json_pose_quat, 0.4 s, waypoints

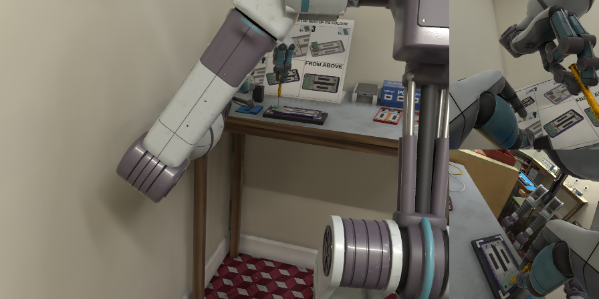R 633 251 935, -3 -2 -100, -92 -39 3, 0, tips 22 47 152, 24 70 154, 9 56 79. L 707 349 905, 88 -31 -36, -41 -10 -91, 12, tips 22 -35 154, 23 -82 155, 9 -54 92. Base. Camera -817 214 1254, 92 13 -37, 15 -99 3
{"right": {"position": [0.633, 0.251, 0.935], "rotation": [0.016, 0.835, -0.550, -0.007], "gripper": 0.000, "thumb": [0.022, 0.047, 0.152], "index": [0.024, 0.070, 0.154], "middle": [0.009, 0.056, 0.079]}, "left": {"position": [0.707, 0.349, 0.905], "rotation": [0.270, -0.551, 0.613, -0.497], "gripper": 0.012, "thumb": [0.022, -0.035, 0.154], "index": [0.023, -0.082, 0.155], "middle": [0.009, -0.054, 0.092]}, "base": [0.000, 0.000, 0.000]}

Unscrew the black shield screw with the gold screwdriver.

{"right": {"position": [0.633, 0.251, 0.933], "rotation": [0.018, 0.899, -0.438, 0.001], "thumb": [0.024, 0.063, 0.147], "index": [0.027, 0.054, 0.148]}, "left": {"rotation": [0.270, -0.552, 0.613, -0.496], "gripper": 0.013, "middle": [0.009, -0.054, 0.093]}}
